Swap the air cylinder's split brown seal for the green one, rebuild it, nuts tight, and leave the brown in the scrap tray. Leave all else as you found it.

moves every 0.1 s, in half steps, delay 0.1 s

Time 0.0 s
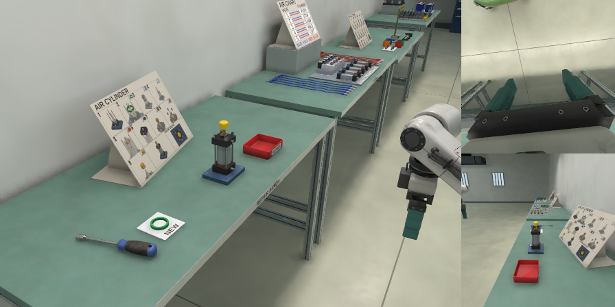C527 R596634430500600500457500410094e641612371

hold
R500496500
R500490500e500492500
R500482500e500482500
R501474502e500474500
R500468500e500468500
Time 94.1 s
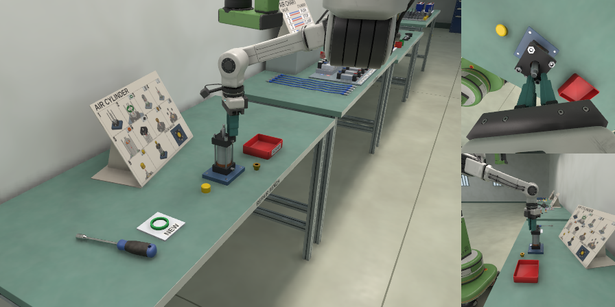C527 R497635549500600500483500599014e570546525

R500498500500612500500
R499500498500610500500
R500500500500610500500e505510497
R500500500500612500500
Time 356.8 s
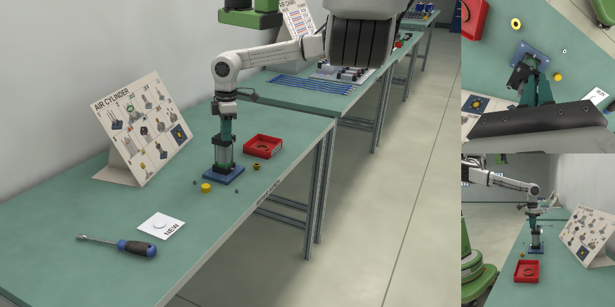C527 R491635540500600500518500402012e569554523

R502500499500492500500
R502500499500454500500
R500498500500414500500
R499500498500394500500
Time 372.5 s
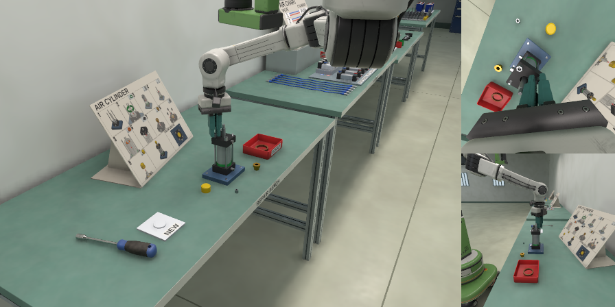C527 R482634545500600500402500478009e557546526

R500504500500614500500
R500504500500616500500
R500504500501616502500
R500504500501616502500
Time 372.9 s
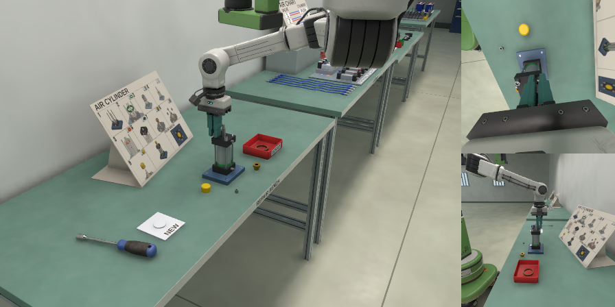C527 R482634545500600500417500556009e557547526

R500504500500616500500
R500504500500616500500
R500504500501614502500
R500504500501614502500
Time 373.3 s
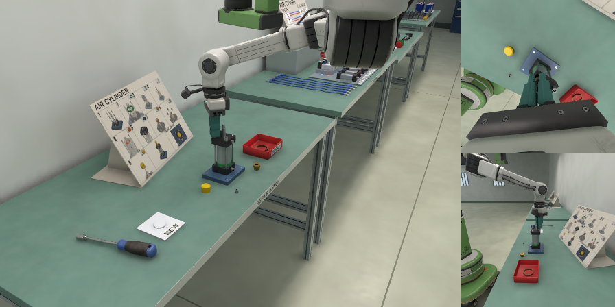C527 R482634545500600500485500599009e557547526

R500504500500616500500
R500504500500616500500e505512497
R500504500500616500500
R500504500500616500500
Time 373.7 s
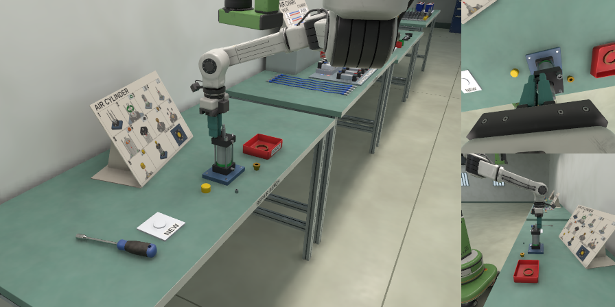C527 R482634545500600500569500572009e558549526

R500502500500616500500
R500502500500616500500
R500504500500616500500
R500504500500614500500
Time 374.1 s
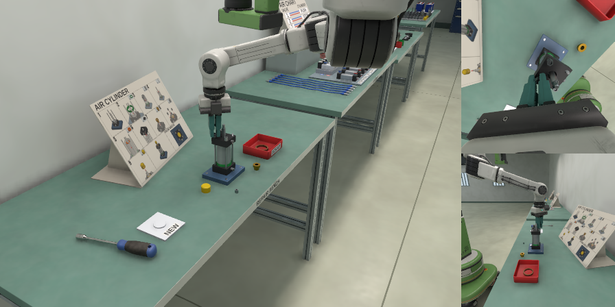C527 R482634545500600500600500498009e558549526

R500504500500614500500
R500504500500616500500
R500502500500616500500
R500502500500616500500
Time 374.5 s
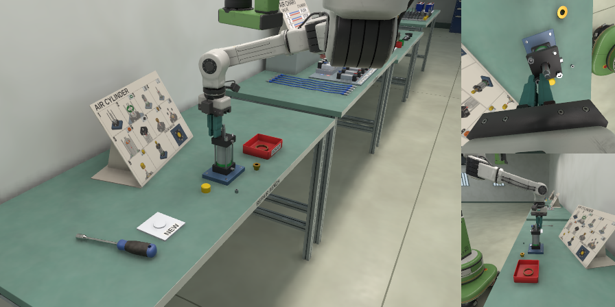C527 R482634545500600500574500433009e558550526

R500504500500608500510
R500502500500570500505
R500502500500528500500e505510497
hold
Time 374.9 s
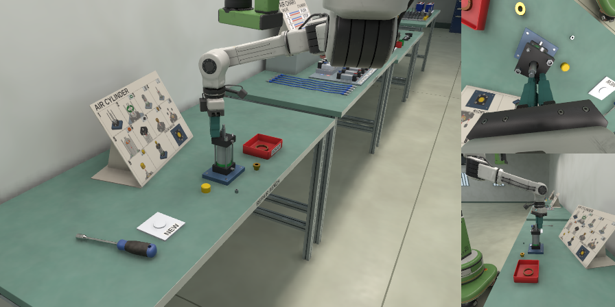C527 R482634545500600500513500401009e559551526

hold
R500500500
R500500500500494500500
R500500500500456500500
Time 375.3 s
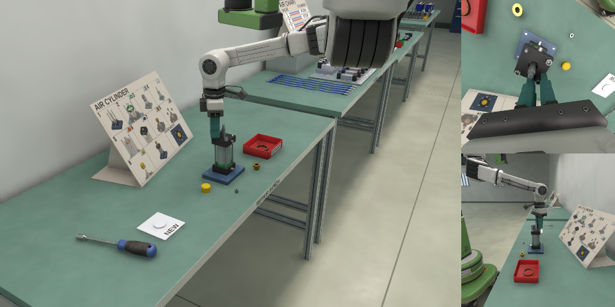C527 R482635545500600500511500401014e559552525

R499498498500414500500
R502498499500392500500
R502500499500388500500
R500500500500388500500
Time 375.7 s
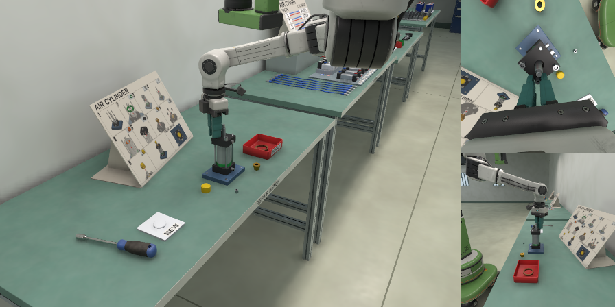C527 R482635545500600500558500418014e559551525

R499498498500388500500
R500498500500390500500
R500498500500390500500
R500500500500388500500
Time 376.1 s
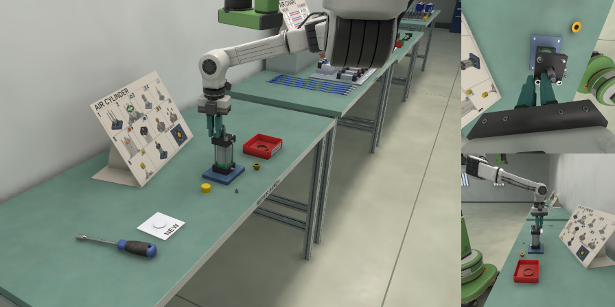C527 R483635545500600500600500495014e558549526

R500500500500388500500
R500498500500388500500
R500498500500388500500
R502498499500388500500
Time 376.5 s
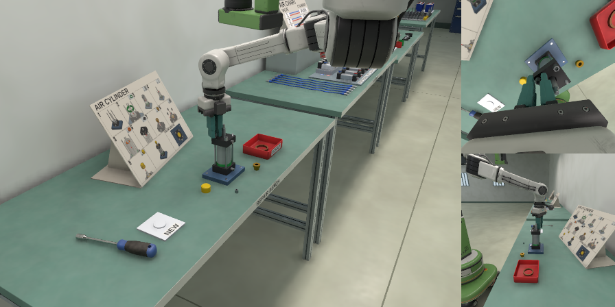C527 R482635545500600500573500569014e558548526

R502500499500388500500
R500500500500388500500
R500500500500388500500
R500498500500388500500
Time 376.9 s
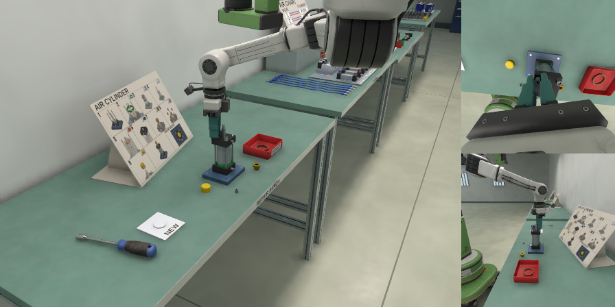C527 R482635545500600500501500600014e557547526

R500498500500388500500
R500498500500388500500
R500498500500388500500
R500498500500390500500e500502500
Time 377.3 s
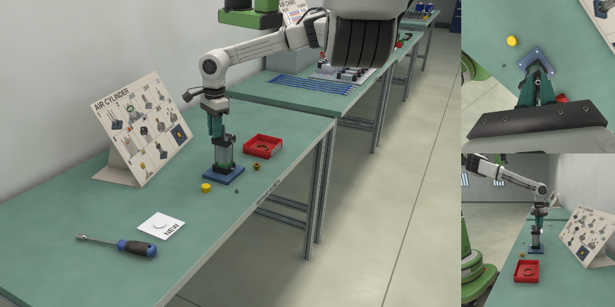C527 R482634545500600500428500570014e557546526

R499500498500390500500
R501500497499388498500
R502498499499388498486
R500498500500388500500
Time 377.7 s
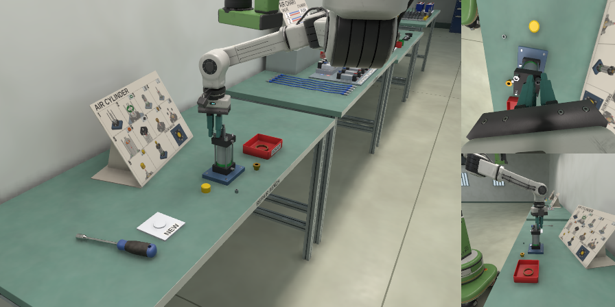C527 R482634545500600500400500507014e557546526

R500500500500396500500
R500500500500432500500
hold
R500500500500496500500
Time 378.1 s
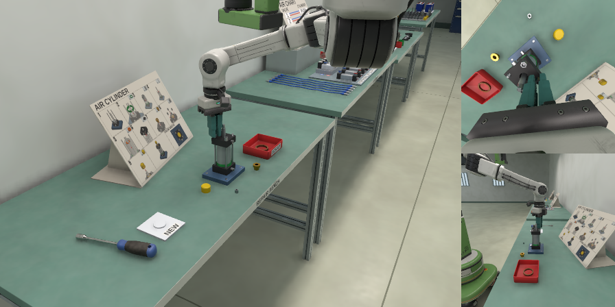C527 R483634545500600500419500441009e557546526

hold
hold
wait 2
R500500500500544500500
R500500500500590500500
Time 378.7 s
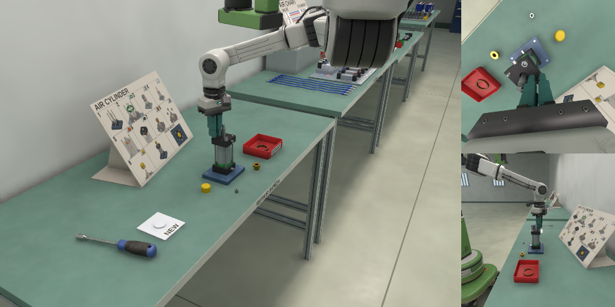C527 R483634545500600500413500450009e557546526

R500500500500610500500e502506499
R500500500501610502500
R500500500501612502500
R500500500500612500500
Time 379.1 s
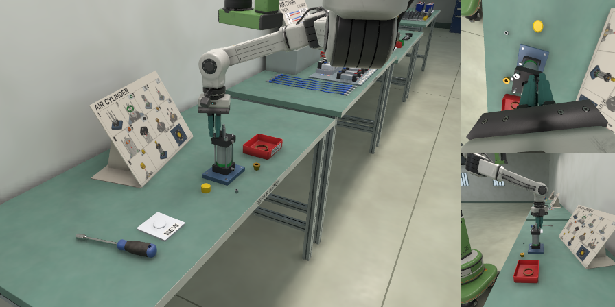C527 R482634545500600500402500517009e557546526

R500500500500612500500
R500500500500612500500
R500500500500612500500
R502500499500612500500
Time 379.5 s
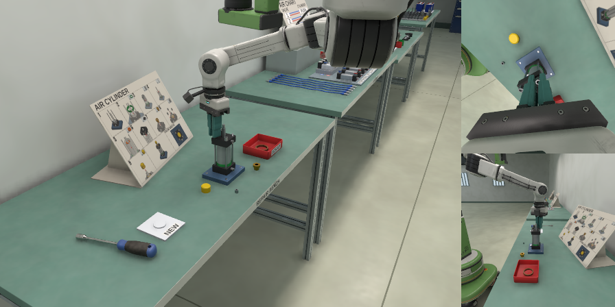C527 R482634545500600500445500583009e557547526

R502500499500612500500e504512498
R502500499500612500500
R502500499500612500500
R502500499500612500500
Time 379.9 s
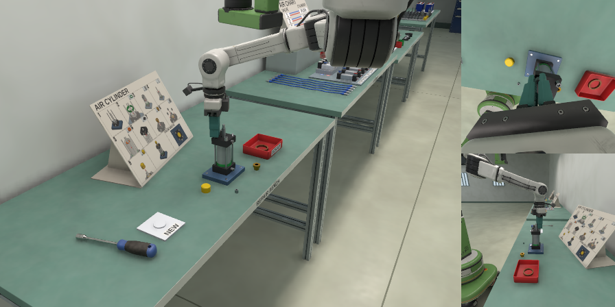C527 R482634545500600500522500598009e558548526

R502500499500612500500
R502500499500612500500
R502500499500612500500
R501500497500610500500
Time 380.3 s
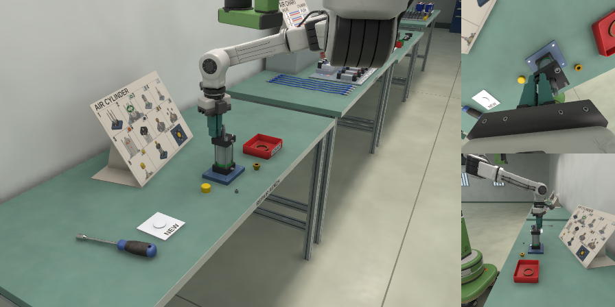C527 R482634545500600500586500552009e558549526

R501500497500610500500
R501500497500612500500
R501500497500612500500
R502500499498612501500
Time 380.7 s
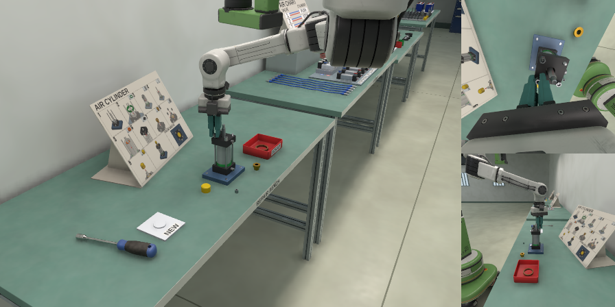C527 R482634545500600501594500465009e558549526

R499500498498612501500
R499500498500612500500
R499500498500612500500
R499500498498604501510
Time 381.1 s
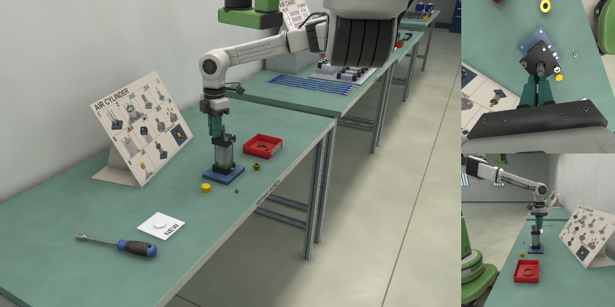C527 R483634545500600501549500413009e559550526

R500500500498566501505
R500500500500526500500
hold
R500500500500492500500
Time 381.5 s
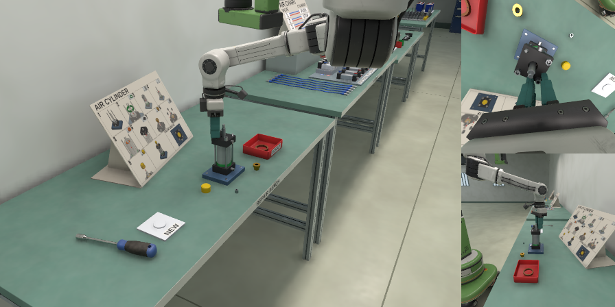C527 R482635545500600500511500401019e559551525

R500498500500454500500
R500498500500414500500e500502500
R499498498500394500500
R502500499500390500500
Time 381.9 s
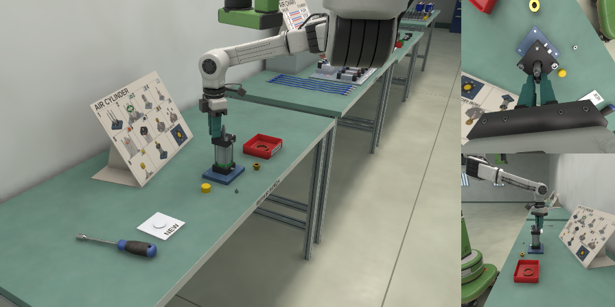C527 R482634545500600500549500413014e559550526

R502500499500388500500
R500500500500388500500
R500498500500388500500
R500498500500388500500
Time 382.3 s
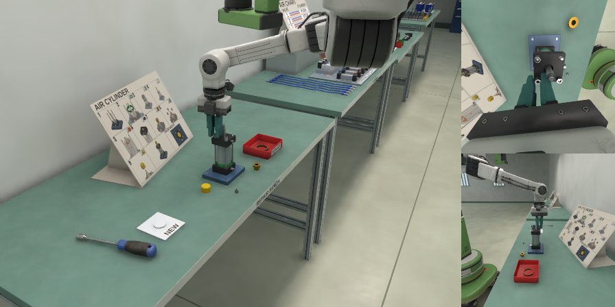C527 R482635545500600500597500475014e558550526

R500500500500388500500
R500500500500388500500
R500498500500388500500
R500498500500388500500
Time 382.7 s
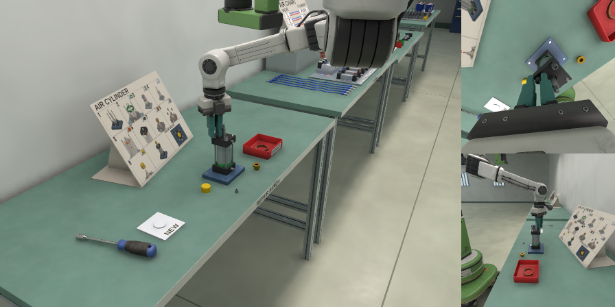C527 R482634545500600500579500561014e558548526

R500500500500388500500
R502500499500388500500
R502500499500388500500
R500500500500388500500
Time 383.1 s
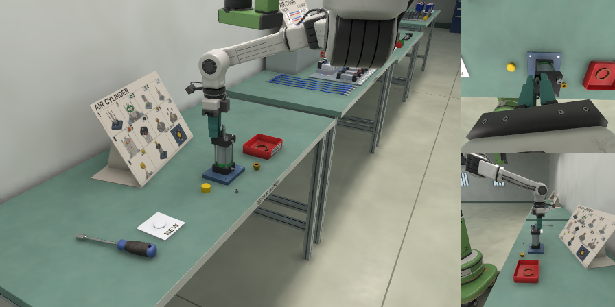C527 R483635545500600500511500599014e558547526

R500498500500388500500
R500498500500388500500
R500498500500390500500
R500500500500390500500
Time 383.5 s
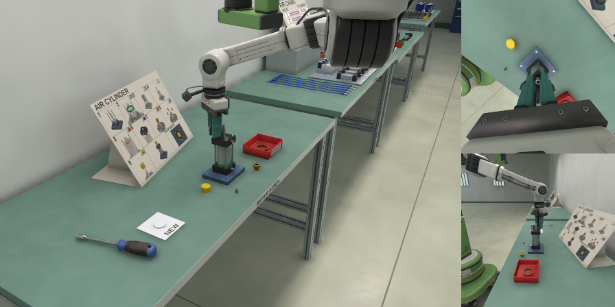C527 R482634545500600500444500583014e557547526

R500500500500388500500
R502500499500388500500e500506500
R500500500500388500500
R500500500500388500486
